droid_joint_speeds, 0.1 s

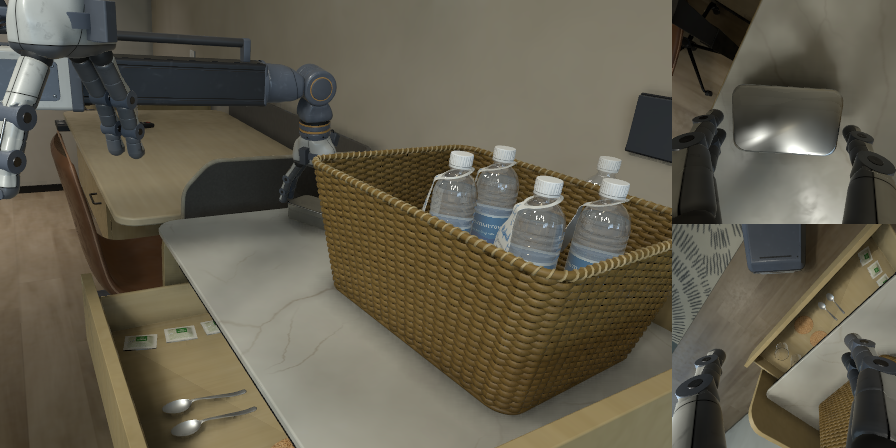R joints -24 114 150 0 -114 -66, 535 51 1164, 0 0 -100, 0 100 0, 126, tips 0 -75 146, 12 74 147, -12 74 147. L joints 40 91 263 -6 -83 123, 591 657 942, 3 17 -99, 95 -31 -2, 126, tips 0 75 145, 12 -74 147, -12 -74 147. Torso joints 670. Camera 865 -337 1300, -21 91 -36, 96 26 9

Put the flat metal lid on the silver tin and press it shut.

[0.00, 0.00, -0.005, 0.00, 0.00, 0.00, 0.00, 0.000, 0.000, 0.000, 0.000, 0.000, 0.000, 0.000, 0.000, 0.000, 0.01, 0.06, -0.013, 0.00, -0.06, -0.01, 0.00, 0.000, 0.000, 0.000, 0.000, 0.000, 0.000, 0.000, 0.000, 0.000, 0.002]
